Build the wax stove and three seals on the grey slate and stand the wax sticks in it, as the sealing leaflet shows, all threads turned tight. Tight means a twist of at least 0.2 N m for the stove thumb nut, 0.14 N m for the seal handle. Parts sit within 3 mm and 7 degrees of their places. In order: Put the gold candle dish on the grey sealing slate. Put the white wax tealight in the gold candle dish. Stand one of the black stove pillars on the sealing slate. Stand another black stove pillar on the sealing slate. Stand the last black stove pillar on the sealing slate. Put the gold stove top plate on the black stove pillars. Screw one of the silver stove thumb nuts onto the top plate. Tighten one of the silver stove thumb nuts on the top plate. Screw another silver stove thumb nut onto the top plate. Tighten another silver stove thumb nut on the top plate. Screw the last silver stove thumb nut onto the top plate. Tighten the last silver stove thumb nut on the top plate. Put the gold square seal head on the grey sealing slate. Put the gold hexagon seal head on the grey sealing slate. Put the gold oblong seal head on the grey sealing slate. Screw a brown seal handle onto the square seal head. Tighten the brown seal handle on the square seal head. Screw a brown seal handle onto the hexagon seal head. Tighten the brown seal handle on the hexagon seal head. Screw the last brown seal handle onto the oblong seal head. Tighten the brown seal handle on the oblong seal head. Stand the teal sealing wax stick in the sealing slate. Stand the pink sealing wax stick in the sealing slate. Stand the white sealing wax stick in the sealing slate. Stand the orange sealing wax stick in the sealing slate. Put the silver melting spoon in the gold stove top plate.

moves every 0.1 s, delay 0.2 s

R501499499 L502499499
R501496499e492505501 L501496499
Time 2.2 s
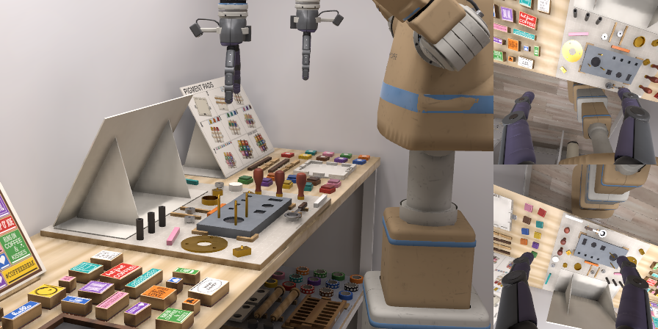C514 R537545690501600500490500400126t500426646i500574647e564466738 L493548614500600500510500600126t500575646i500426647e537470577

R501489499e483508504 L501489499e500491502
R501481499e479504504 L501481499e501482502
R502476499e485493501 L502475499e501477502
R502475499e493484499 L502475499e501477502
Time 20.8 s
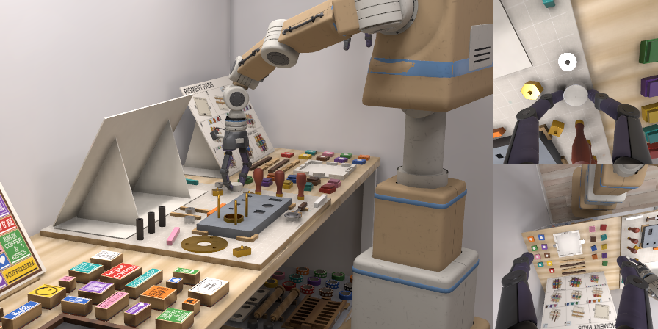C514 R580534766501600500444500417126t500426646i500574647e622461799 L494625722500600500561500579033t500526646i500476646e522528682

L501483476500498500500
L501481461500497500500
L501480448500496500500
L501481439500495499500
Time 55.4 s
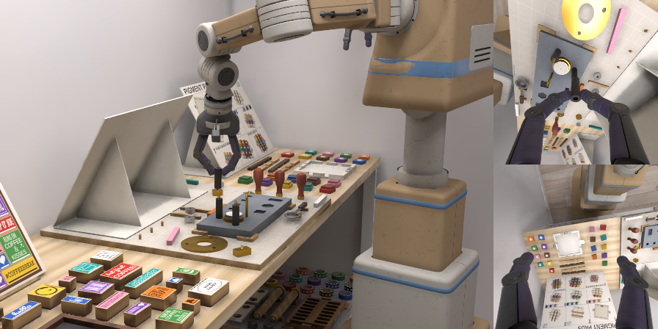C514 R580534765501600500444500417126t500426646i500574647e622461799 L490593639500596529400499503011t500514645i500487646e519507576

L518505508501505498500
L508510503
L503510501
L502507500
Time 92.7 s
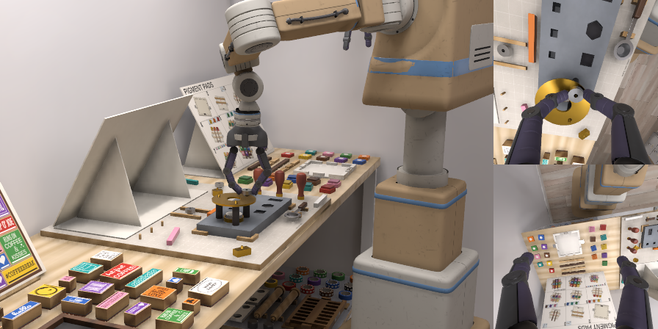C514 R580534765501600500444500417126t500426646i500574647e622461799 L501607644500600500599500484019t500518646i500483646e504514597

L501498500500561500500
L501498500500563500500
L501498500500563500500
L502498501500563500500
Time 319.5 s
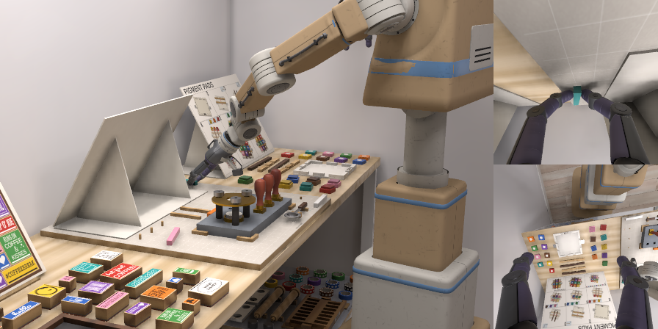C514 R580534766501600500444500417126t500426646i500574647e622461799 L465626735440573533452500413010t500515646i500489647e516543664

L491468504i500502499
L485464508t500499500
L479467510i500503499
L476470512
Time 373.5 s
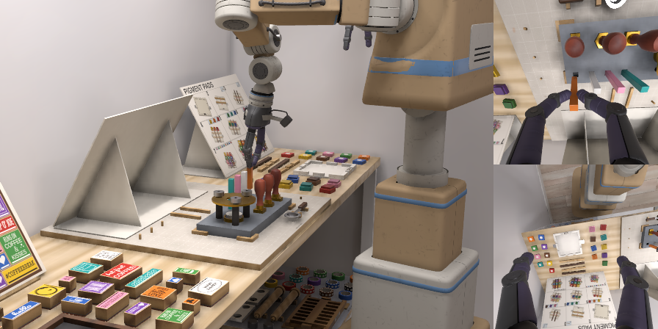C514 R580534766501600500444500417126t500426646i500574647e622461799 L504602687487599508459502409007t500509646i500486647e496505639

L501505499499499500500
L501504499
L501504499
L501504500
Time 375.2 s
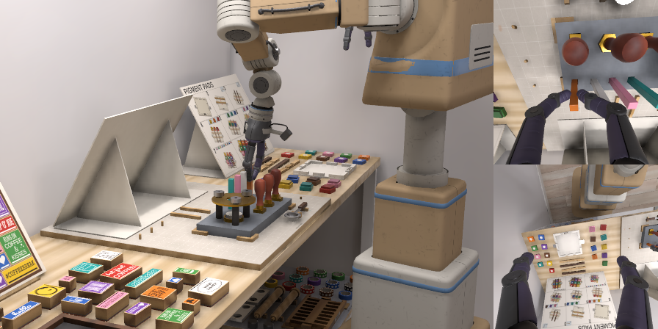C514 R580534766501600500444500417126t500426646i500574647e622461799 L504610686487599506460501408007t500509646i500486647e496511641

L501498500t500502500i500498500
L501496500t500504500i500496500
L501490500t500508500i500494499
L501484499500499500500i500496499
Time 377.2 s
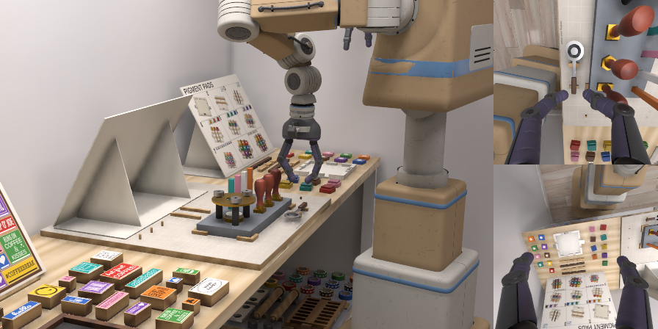C514 R580534766501600500444500417126t500426646i500574647e622461799 L534611670500600500407500537022t500519646i500481647e497515644

L501511499500500500500
L501507500e501503501
L501503500
hold
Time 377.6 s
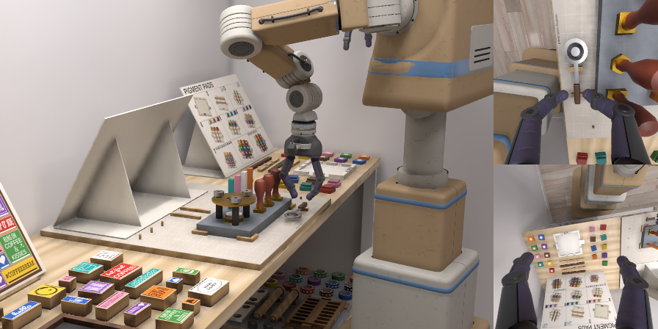C514 R580534766501600500444500417126t500426646i500574647e622461799 L534618670500600500408500539022t500519646i500481647e498520643

hold
hold
L500503500
L500508500
L500511500
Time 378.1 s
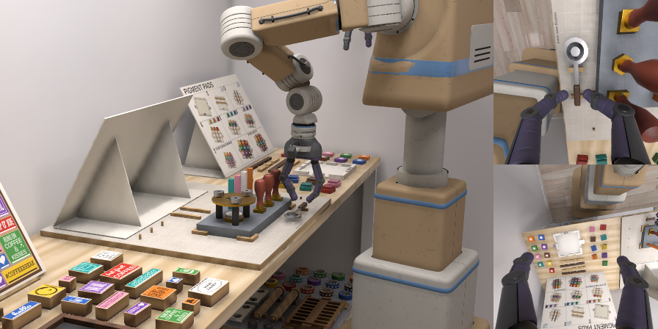C514 R580534766501600500444500417126t500426646i500574647e622461799 L534619670500600500408500539022t500519646i500481647e498520643

L500510500
L501508500
L500505500
hold
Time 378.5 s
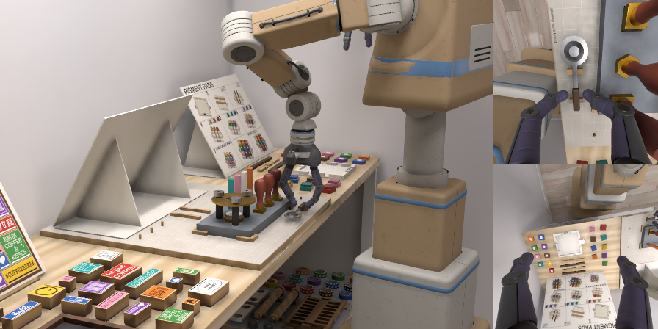C514 R580534766501600500444500417126t500426646i500574647e622461799 L534624670500600500408500538022t500519646i500481647e499523643

hold
hold
Lt500495500i500505500
hold
Lt500495500i500505500
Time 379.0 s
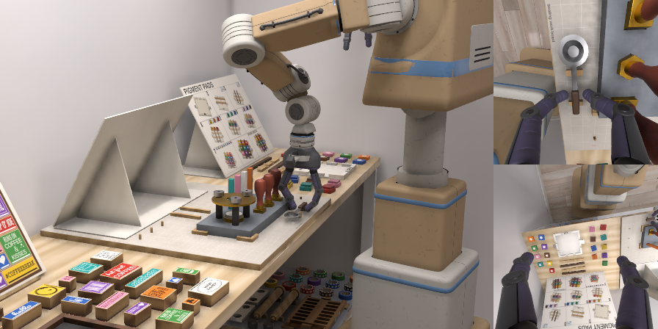C514 R580534766501600500444500417126t500426646i500574647e622461799 L534625670500600500408500538021t500519646i500481647e499524643

Lt500495500i500505500
Lt500495500i500505500
Lt500500501i500502500
Lt500492496i500513494
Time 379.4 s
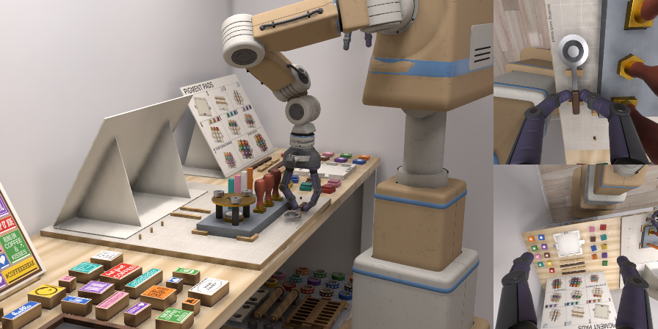C514 R580534766501600500444500417126t500426646i500574647e622461799 L534625670500600500408500538009t500512647i500487647e499524643

Lt500484491i500525487
Lt500477487i500533480
hold
L501494500
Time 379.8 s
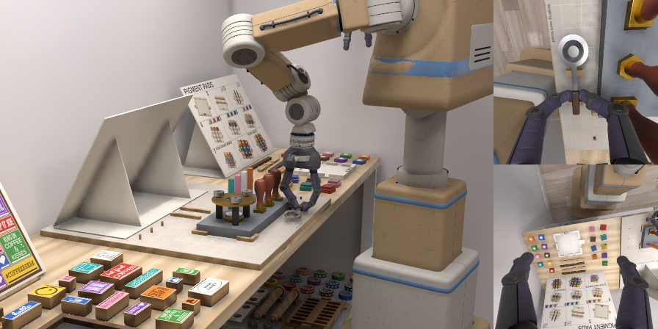C514 R580534766501600500444500417126t500426646i500574647e622461799 L534625670500600500408500538006t500510645i500488646e499524643

L501486500
L500473498500501500500
L499457496500504500500
L494450489500512500500
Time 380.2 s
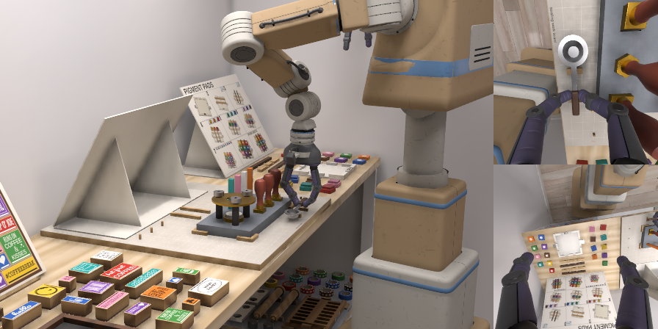C514 R580534766501600500444500417126t500426646i500574647e622461799 L534620670500600500408500539006t500510645i500488646e498520643

L487452480499524500500
L481464469499535500500e496466454
L475478460499545500500e501477439
L471488455500552500500
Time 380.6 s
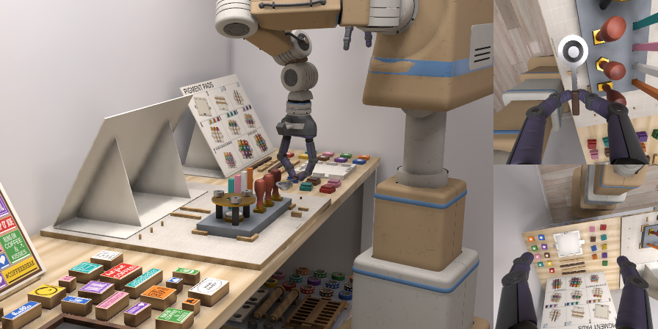C514 R580534766501600500444500417126t500426646i500574647e622461799 L529601663500600500424500565006t500510645i500488646e495505631

L471494454500554500500
L472496456499553501500
L474497459499549501500
L478500465499543501500
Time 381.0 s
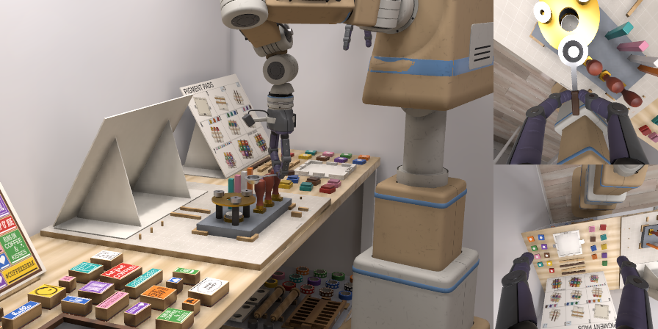C514 R580534765501600500444500417126t500426646i500574647e622461799 L516598645500600501487499599006t500510645i500488646e501502601

L484503474500533500500
L490506483499522500500
L496510491499512501500
L499511497
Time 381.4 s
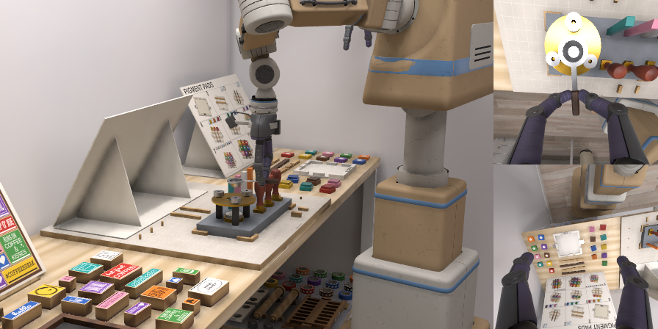C514 R580534765501600500444500417126t500426646i500574647e622461799 L508600632501600500537500593006t500510645i500488646e509504587

L500509500500501501500e499507501
L501505500e500506500
Le500503499
hold
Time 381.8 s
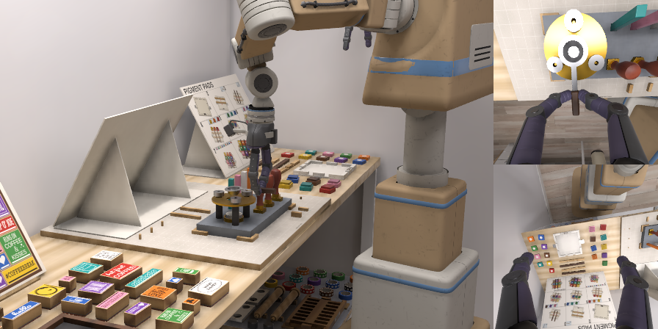C514 R580534765501600500444500417126t500426646i500574647e622461799 L508604632500600500539500592006t500510645i500488646e509507587

hold
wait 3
L502498502
hold
hold
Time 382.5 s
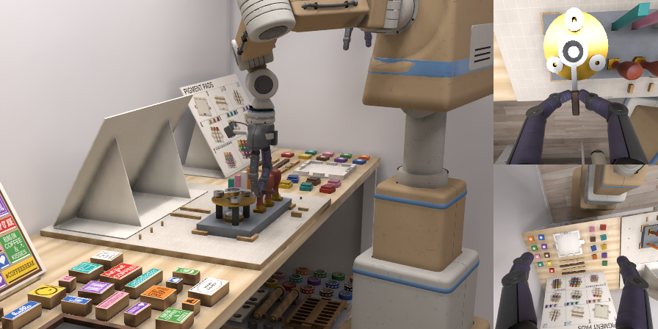C514 R580534765501600500444500417126t500426646i500574647e622461799 L508604632500600500538500592006t500510645i500488646e509507587

hold
L501500501497500502500
L501502502495500504500
L502503503496500504500
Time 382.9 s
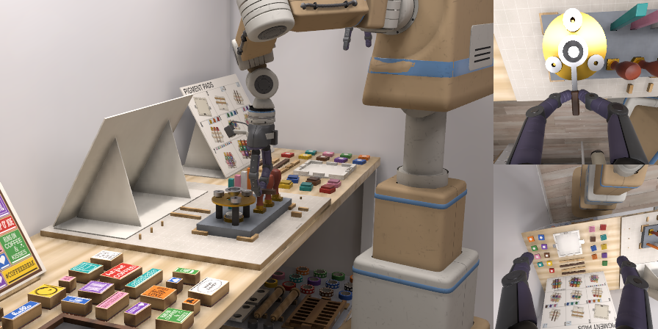C514 R580534765501600500444500417126t500426646i500574647e622461799 L508604632500600500538500592006t500510645i500488646e508507588

L502503502
L501503500
L501503499
L502504500
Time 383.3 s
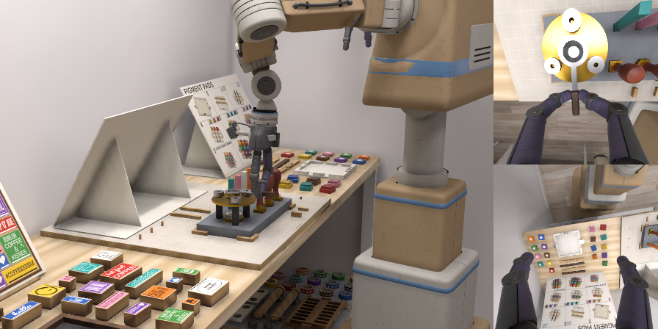C514 R580534766501600500444500417126t500426646i500574647e622461799 L508606633496600495538506592006t500510645i500488646e506507592

L502504501
L501505500
L501505500
L501503500
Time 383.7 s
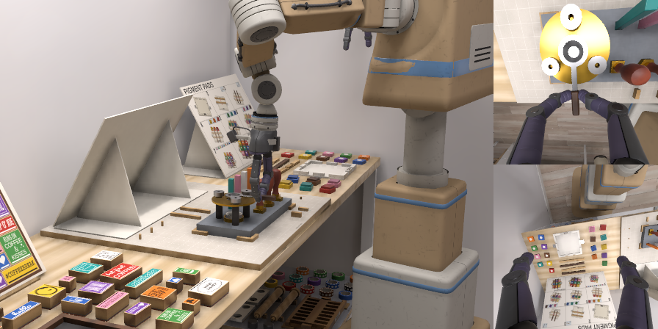C514 R580534765501600500444500417126t500426646i500574647e622461799 L508608633496600495538506592006t500510645i500488646e505509593

hold
hold
hold
L502498500500502500500t500489495i500518492
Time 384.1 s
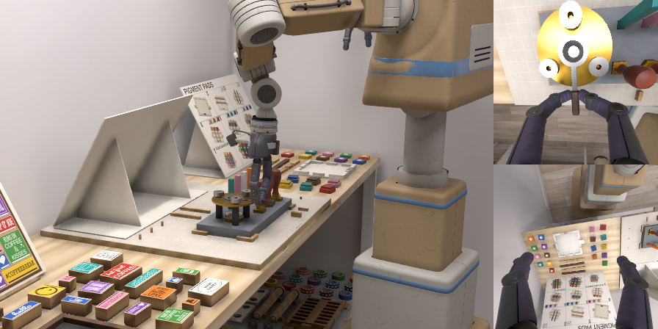C514 R580534765501600500444500417126t500426646i500574647e622461799 L508610633496600495538506592006t500510645i500488646e505509593

Lt500501500i500501500
L501498500500502500500t500502500i500498500
L501496501t500504500i500496500
L501489501t500510500i500490500
L501479500500499500500t500514500i500487500
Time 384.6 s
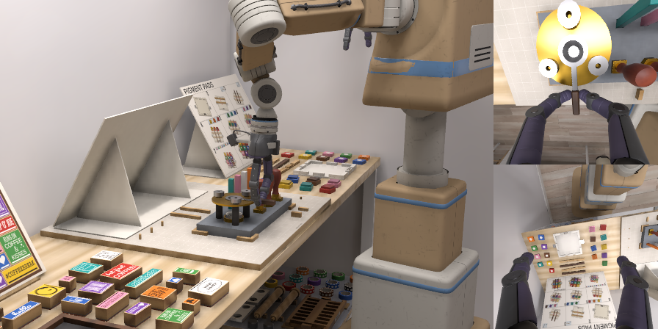C514 R580534765501600500444500417126t500426646i500574647e622461799 L508609633496600495541506591011t500513645i500486646e505509593

L500465498501498500500t500510500i500491500
L500454495
L498453490501499498500
L495458485502499497500t500500501
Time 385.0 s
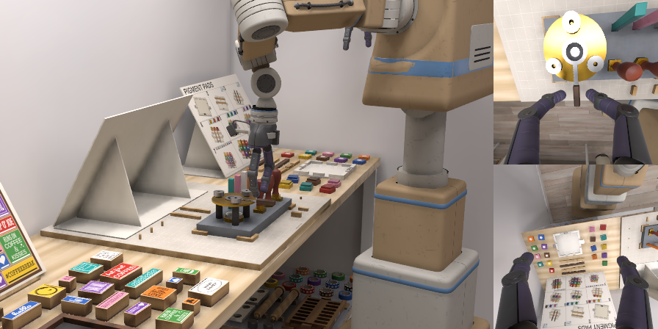C514 R580534765501600500444500417126t500426646i500574647e622461799 L508597632496600497539505592034t500526645i500475647e509505587

Re500500500 L494468485502499497500e519493479
L496478488501500498500e513490488
L498487494501500498500e507491495
L500493498500500499500
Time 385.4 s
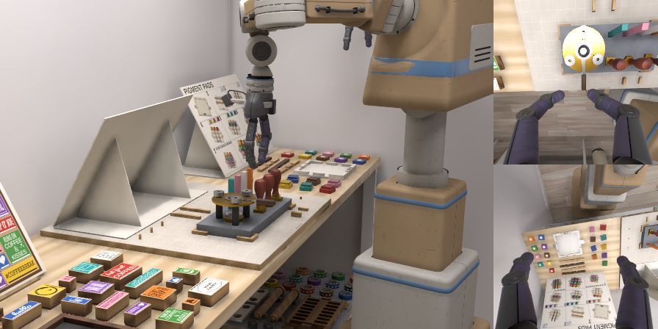C514 R580534765501600500444500417126t500426646i500574647e622461799 L505584627499600500539500592035t500526646i500475646e517502578

L501497500
hold
hold
hold
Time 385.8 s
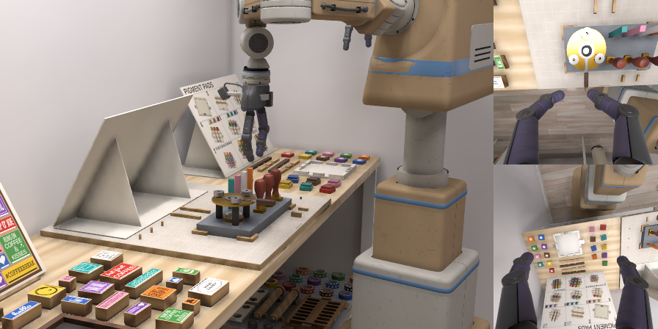C514 R580534766501600500444500417126t500426646i500574647e622461799 L505582626500600500539500592035t500526646i500475646e518500577

hold
hold
hold
hold
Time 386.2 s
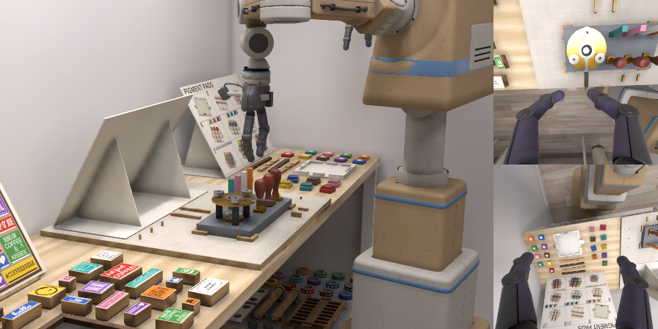C514 R580534765501600500444500417126t500426646i500574647e622461799 L505582626500600500539500592035t500526646i500475646e518500578

hold
hold
hold
hold
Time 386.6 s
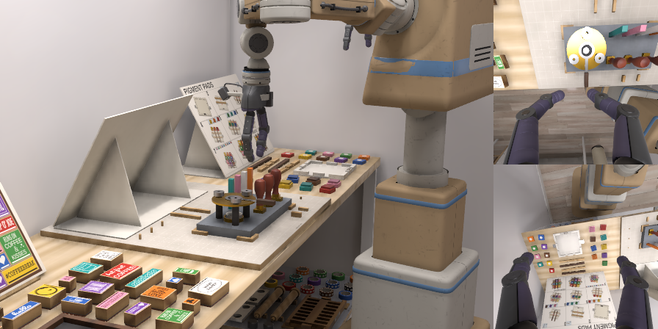C514 R580534765501600500444500417126t500426646i500574647e622461799 L505582626500600500539500592035t500526646i500475646e517500578

done
